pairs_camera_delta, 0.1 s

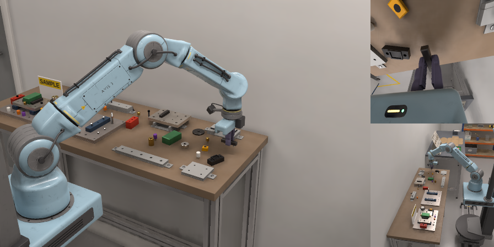R 153 56 1478, 0 90 44, 55 -37 75, 11. Base. Camera 743, 0 -90 -43

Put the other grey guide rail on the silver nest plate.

position x=-18 y=-26 z=+7 rotation rx=+0.0 ry=-6.3 rz=-3.0 grip=-10
